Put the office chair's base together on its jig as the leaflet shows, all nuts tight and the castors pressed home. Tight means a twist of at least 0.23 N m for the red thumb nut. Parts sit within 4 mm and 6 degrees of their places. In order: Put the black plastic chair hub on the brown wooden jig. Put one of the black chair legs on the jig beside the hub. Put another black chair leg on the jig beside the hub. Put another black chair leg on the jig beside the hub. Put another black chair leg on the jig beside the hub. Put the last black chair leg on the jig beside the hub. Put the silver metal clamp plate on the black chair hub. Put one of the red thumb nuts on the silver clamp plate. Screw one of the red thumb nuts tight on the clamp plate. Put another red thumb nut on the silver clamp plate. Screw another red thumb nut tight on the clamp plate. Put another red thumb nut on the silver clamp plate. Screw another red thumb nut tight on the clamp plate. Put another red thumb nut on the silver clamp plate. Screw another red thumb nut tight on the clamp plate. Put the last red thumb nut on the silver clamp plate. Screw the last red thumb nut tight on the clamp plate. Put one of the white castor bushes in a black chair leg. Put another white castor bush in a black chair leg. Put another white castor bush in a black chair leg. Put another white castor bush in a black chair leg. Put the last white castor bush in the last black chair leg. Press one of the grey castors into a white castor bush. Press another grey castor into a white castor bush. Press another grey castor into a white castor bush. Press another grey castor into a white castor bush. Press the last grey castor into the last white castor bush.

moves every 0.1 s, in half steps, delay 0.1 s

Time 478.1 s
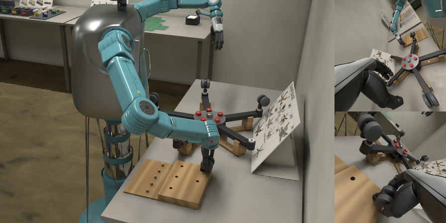C526 R544708567500600500531500595042t515518624i524575625m506575625e482631515 L563636722500600500476500597058t515489624i524417625m507417625e493594764

R525434514500506500500t501522495
R548432527498512498500
R575436543498524498500
R592444556498532498500e564500535
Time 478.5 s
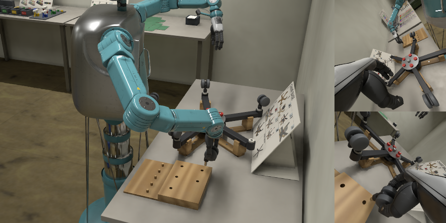C526 R549696570500600499535501594042t515518624i524574626m506574625e484627514 L563636722500600500476500597058t515489624i524417625m507417625e493594764

R601452560495538497500
R603456562495542495500
R603460562495542495500
R603462560495540495500
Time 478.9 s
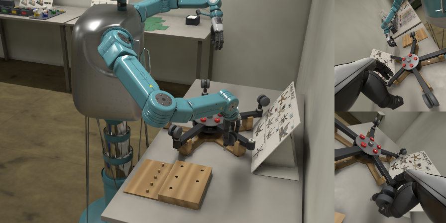C526 R570685582501600496558503581041t515518624i524574626m506574625e499628523 L564636722500600500476500597058t515489624i524417625m507417625e493593764

R594470555497534494500
R583480549497528494500
R564502537497520494500
R546518526499512496500
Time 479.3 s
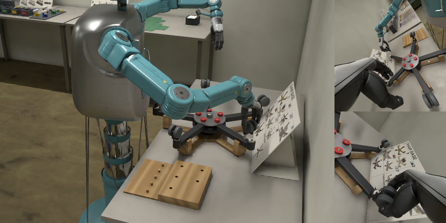C526 R590679594502600493577503564041t515518624i524574626m506574625e513628539 L564636722500600500476500597058t515489624i524417625m507417625e493593764

R523520514500506498500
hold
hold
R498500498500500498500
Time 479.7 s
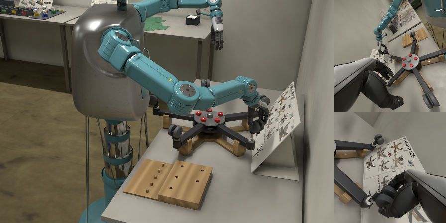C526 R596682597503600492580502559041t515518624i524574626m506574625e516629546 L564636722500600500476500597058t515489624i524417625m507417625e493593764

hold
hold
hold
R502506498
R502510498500500502500
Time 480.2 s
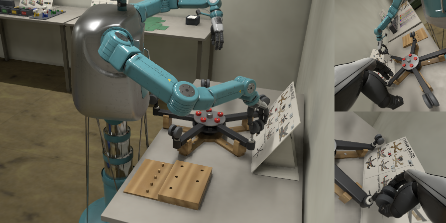C526 R596682597504600492581502559041t515518624i524574626m506574625e516629545 L563636722500600500476500597058t515489624i524417625m507417625e493593764

R502510500
R500506500
R500504500
R500504498
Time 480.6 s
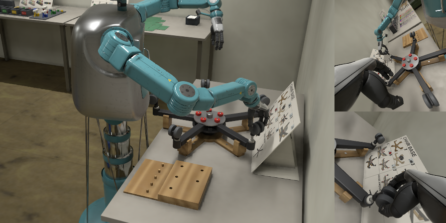C526 R596683597503600492581502559041t515518624i524574626m506574625e516630546 L564636722500600500476500597058t515489624i524417625m507417625e493593764

R500506500
R500508500
R500506500
hold
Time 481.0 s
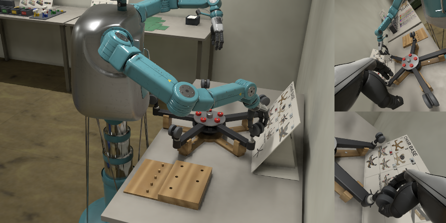C526 R596685597503600492580502559041t515518624i524574626m506574625e516630546 L563636722500600500476500597058t515489624i524417625m507417625e493593764

hold
R500506500
R500514500
R500518500
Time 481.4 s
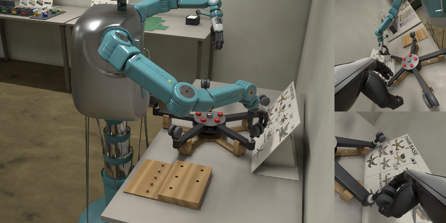C526 R596686597503600492581502559041t515518624i524574626m506574625e516631546 L563636722500600500476500597058t515489624i524417625m507417625e493593764

R500516500
R500514500
R498512500
R498510500
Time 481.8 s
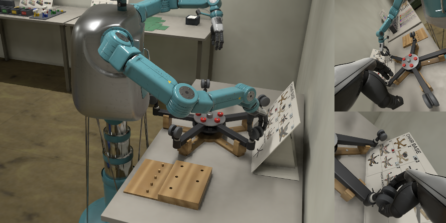C526 R596689597503600492581502559041t515518624i524574626m506574625e516632547 L563636722500600500476500597058t515489624i524417625m507417625e493593764

R500510498
R500510500
hold
R500504498
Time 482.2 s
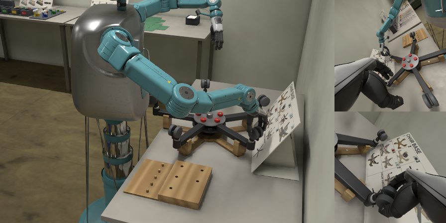C526 R596690597504600492581502559041t515517624i524574626m506574625e515632547 L563636722500600500476500597058t515489624i524417625m507417625e493593764

R500500498
R500496498
R500494498
R500494498
hold
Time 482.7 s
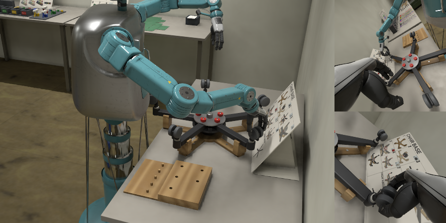C526 R596689597503600492580502559042t515518624i524574626m507574625e515632547 L564636722500600500476500597058t515489624i524417625m507417625e493593764

hold
R502496498
R502500498t501517497i499491498m500492498
Rt500506499i500497499m500497499
Rt500499500i500501500m500501500
Rt500499500i500501500m500501500
R500500498t500498500i500502500m500502500
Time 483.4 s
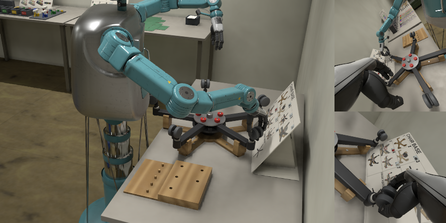C526 R596689597503600492580502559045t516516624i524575626m507576625e515632547 L563636722500600500476500597058t515489624i524417625m507417625e493593764

Rt499498500i500502500m500502500
Rt499495500i500506500m500506500
Ri500506500m500506500
hold
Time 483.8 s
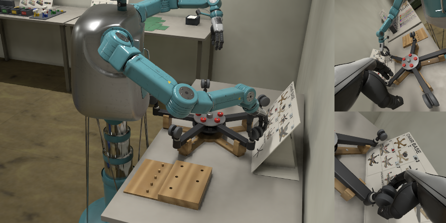C526 R596689596503600492581502559053t515512624i524580626m507580626e515632547 L563636722500600500476500597058t515489624i524417625m507417625e493593764

hold
hold
hold
R502470500
R500438498e504472479
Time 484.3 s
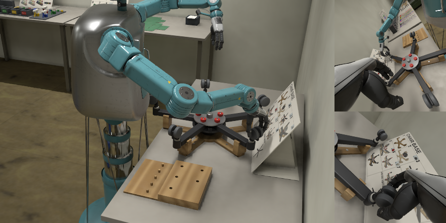C526 R596689596503600492580502559057t515511624i524583626m507583625e515632547 L563636722500600500476500597058t515489624i524417625m507417625e493593764

R479418488502502502500e493466454
R453416476507502503500e478470437
R434422466509500504500e461474426
R425434461509500504500
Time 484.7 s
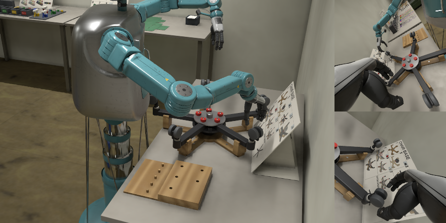C526 R590672593503600495581501559057t515511624i524583626m507583625e514626539 L564636722500600500476500597058t515489624i524417625m507417625e493594764

R430450465507500505500
R441464471507500505500
R464482482
hold
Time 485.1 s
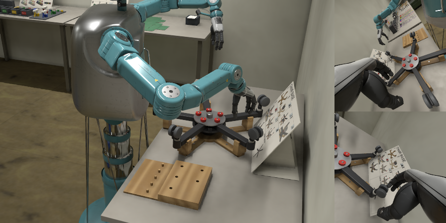C526 R576662587501600500581499559057t515511624i524583626m507583625e504622525 L563636722500600500476500597058t515489624i524417625m507417625e493593764

L500500500
hold
hold
hold
